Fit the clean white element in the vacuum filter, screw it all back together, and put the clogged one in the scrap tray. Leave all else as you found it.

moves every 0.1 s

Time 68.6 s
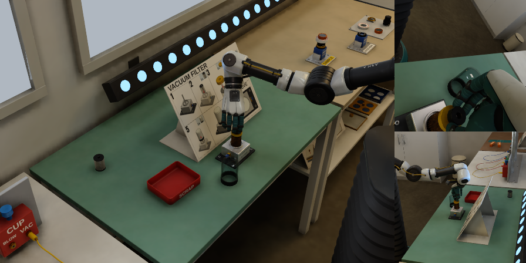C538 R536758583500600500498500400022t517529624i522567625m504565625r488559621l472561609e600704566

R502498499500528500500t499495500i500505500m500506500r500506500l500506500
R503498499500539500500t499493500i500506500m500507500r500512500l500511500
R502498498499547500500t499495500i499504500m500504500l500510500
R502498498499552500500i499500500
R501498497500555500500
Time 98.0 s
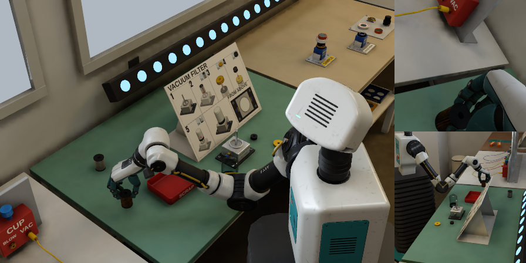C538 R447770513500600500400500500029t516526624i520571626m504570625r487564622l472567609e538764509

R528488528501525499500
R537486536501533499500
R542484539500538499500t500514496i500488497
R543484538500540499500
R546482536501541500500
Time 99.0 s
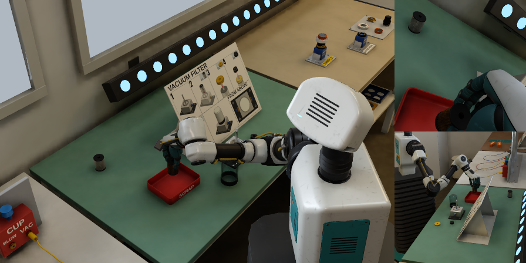C538 R481763542500600500449500586030t515525624i521570626m504570625r487564622l472567609e564750540

R500511498
hold
hold
R500499499
R500500499
R500507499
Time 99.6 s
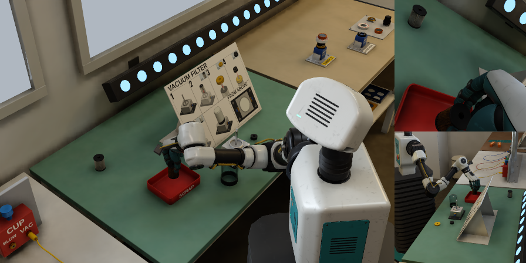C538 R481767542500600500450500586030t515525624i521570626m504570625r487564622l472567609e565753537

R500515499
R500521500
R500522500
R500517499
R500513499
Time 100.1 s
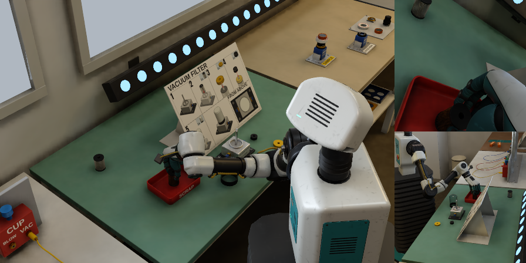C538 R481776542500600500450500586030t515525624i521570626m504570625r487564622l472567609e568758532

R500506499
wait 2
Rt501512497i500492498m501497499
Rt500504500i500497500m500499500
Rt500499500i500501500m500501500r500501500l500501500
Rt500497500i500503500m500503500r500504500l500504500
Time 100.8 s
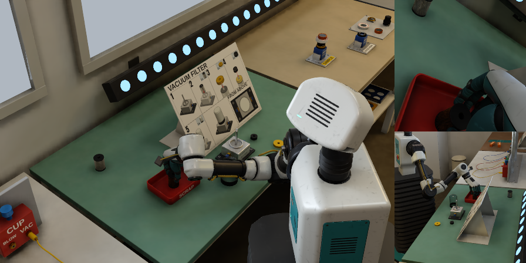C538 R481778542500600500450500586032t515524624i521571626m504571625r487565622l472567609e569759531

Rt500497500i500503500m500504500
hold
Rm500501500r500504500l500505500
Rt500499500r500506500l500506500
R500497498t500494500i500505500m500504500r500510500l500509500
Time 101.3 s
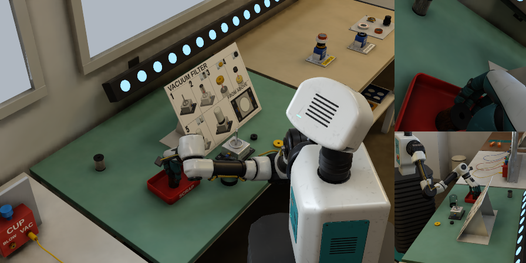C538 R481778542500600500450500586037t515521624i521574626m504574625r487572622l472575609e569759530

R500488498t500490500i500509499m500509500r500512500l501508500
R499478499l501507500
R493469501i500505500m500505500l500505500
R484466502l500503500
R467477504500500498500
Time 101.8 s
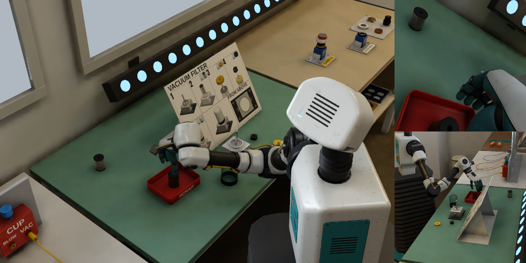C538 R477766543500600500450500586056t515511624i521583626m504582625r487582622l472585609e562756533

R452491505500500497500
R442500506500499496500
R440501510501499497500
R440500514501494499500
R442497517501488500500
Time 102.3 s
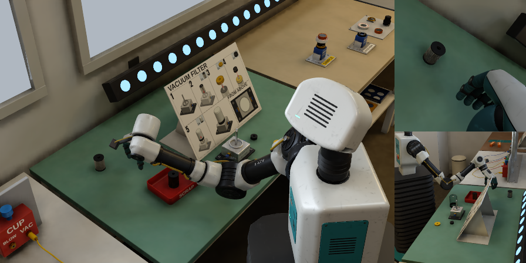C538 R447766549506600500445504583056t515511624i521583626m504582625r487583622l472585609e529757514

R444493521500481502500
R446491524500477504500
R451490525500477504500
R454490523500479504500
R462496519500483504500
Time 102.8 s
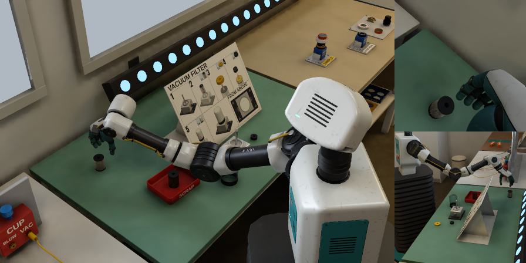C538 R420762561502600499418502557056t515511624i521583626m504582625r487583622l472585609e511739515

R474507514501488503500
R486516508501492502500
R495519503
R500515501
R502507499
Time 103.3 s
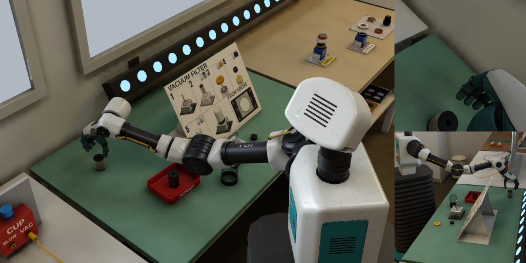C538 R414770564501600500413501549056t515511624i521583626m504582625r487583622l472585609e506731515

R502500499
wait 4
R502498499
hold
hold
R502497499
hold
R502499499
R503505499
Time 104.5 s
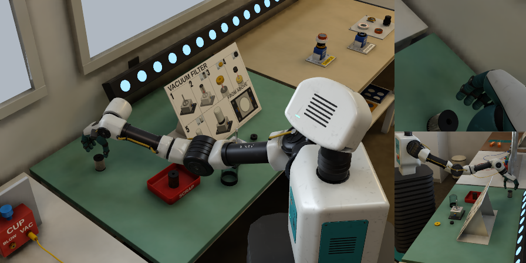C538 R415770564500600500413500549056t515511624i521583626m504582625r487583622l472585609e506732515

R504512499
R504518499
R502520499
R501516499
R501511498t500507500i500494500m500494500r500494500l500495500
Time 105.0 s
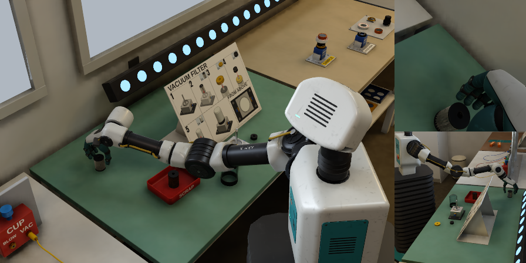C538 R416780565500600500413500549056t515511624i521583626m504582625r487583622l472585609e507734514

R502504498t500513500i500488500m500488500r500488500l500489500
Ri500488500m500488500r500488500l500489500
Rt500507500m500493500r500494500l500494500
R501498499t501504499i500497499m500499500r500495500l500494500
Rt501510498i500494499m500499500r500496500l500495500
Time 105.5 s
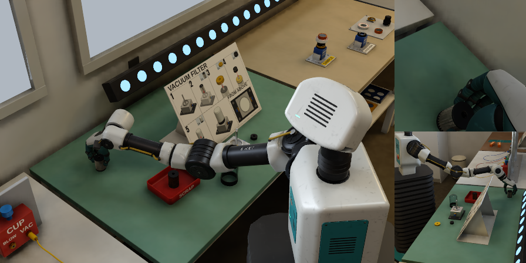C538 R416781565500600500413500549033t515523624i521571626m504570625r487570622l472573610e507735514

Rt501511497i500494498m500499499
R501496499t501510498i500493499m500498499
R502488499t501511498i499491498m500496499r500497500l500498500
R503478497
R507470491l500498500
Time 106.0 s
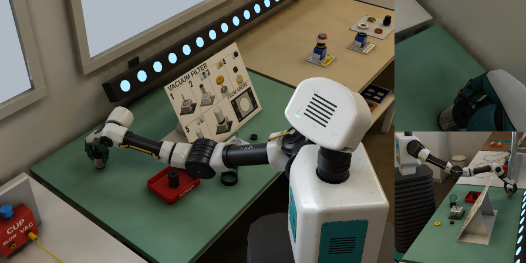C538 R416777564500600500413500549030t515525624i521571625m504570625r487565622l472568610e508735515

R514469482t501512497i500490498
R522477470t501513497
R528485460t501516496i500489498m500496499
R532491454
R533492452i499488497m500495499r500499500l500499500
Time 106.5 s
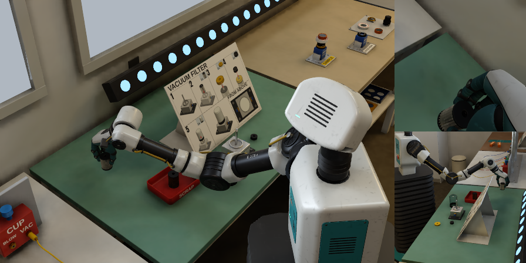C538 R426767549500600501413499549029t514526624i522570626m504570625r487564622l472567610e519749514

R533493452t502515496
R531493456
R524494465
R517496475
R509497486
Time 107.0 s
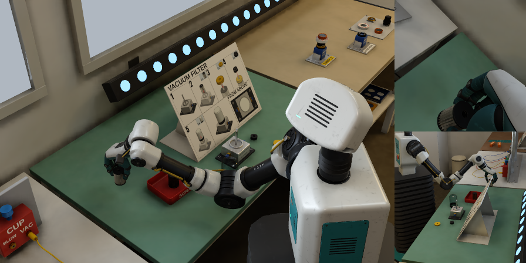C538 R440765529500600501413499549029t515525624i521570625m503569625r487563622l472566610e528760506

hold
R501498499
hold
hold
R501495499
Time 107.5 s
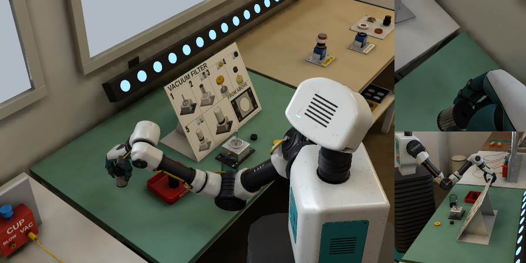C538 R440765528500600500413500549029t515525624i521570625m503569625r487563622l472566610e528760505

R501490499e501492500
R501483499500500501500e502484500
R501476499e502477499
R502474498e501475499
R501471499e499473499
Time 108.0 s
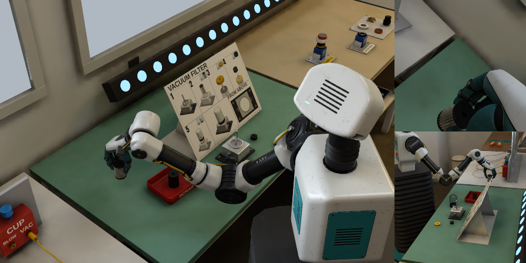C538 R441754528499600500413499549029t515525624i521570625m503569625r487563622l472566610e528752505

R500474499e500475499
R500477499e501476499
R501479499e502477499
R501477499e502476499
R501479499e503477499
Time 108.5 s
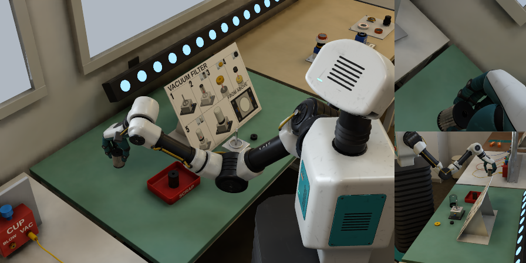C538 R440743528500600500413500549029t515525624i521570625m503569625r487563622l472566610e528739504

R501478498e502477499
R501478499e502477500
R501477499e502477500
R501478499e502477500
R501478499e502477500
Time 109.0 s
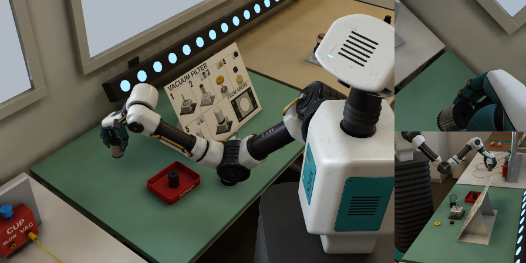C538 R440732528500600500413500549029t515525624i521570625m503569625r487563622l472566610e528727503

R501477499e501476500
R501477499e501477501
R501478499e501478501
R501481499e502479501
R501486499e503482500
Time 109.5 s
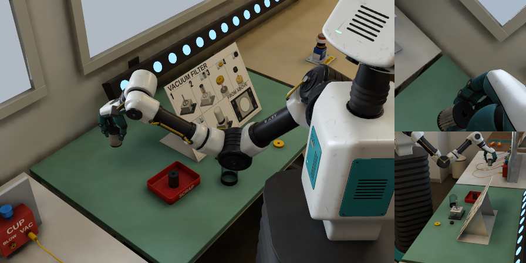C538 R440722528500600500413500549029t515525624i521570625m503569625r487563622l472566610e529716503

hold
R502498499
hold
hold
hold
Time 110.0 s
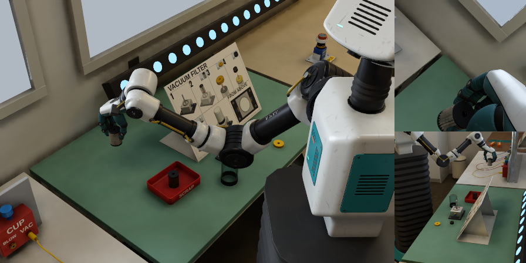C538 R440721528500600500413500549029t515525624i521570625m503569625r487563622l472566610e530714503

hold
B500500495
Rt501515496m501495498 B500499485
B499498472
B499497460
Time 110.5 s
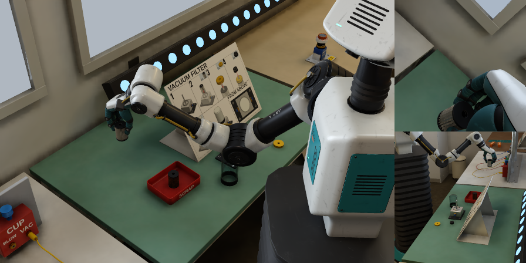C538 R446721536500600500416500554029t515525624i521570625m504569625r487563622l472566610e533713505

B498496449
B498496438
B498495431
B498495425
B497495422
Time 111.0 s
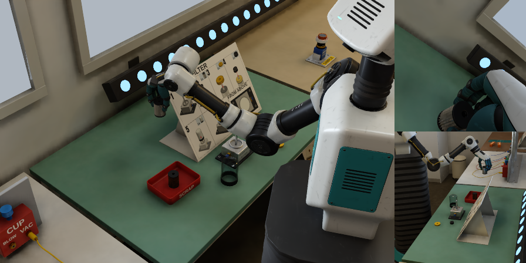C538 R475721567500600500431500572029t515525624i521570625m504569625r487563622l472566610e551713516

B497495419
B497494420
B498494423
B498495428
B498496435
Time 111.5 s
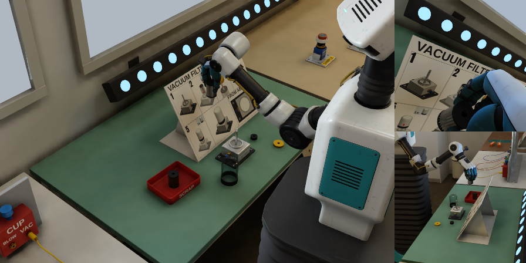C538 R517721593499600500453500588029t515525624i521570625m504569625r487563622l472566610e576713523

B498496446
B499497456
B499498467
B499499480
hold
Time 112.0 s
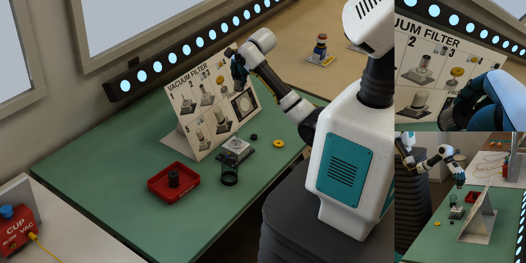C538 R538721601499600500465500594029t515525624i521570625m504569625r487563622l472566610e590713524

hold
hold
hold
hold
hold
R500507489
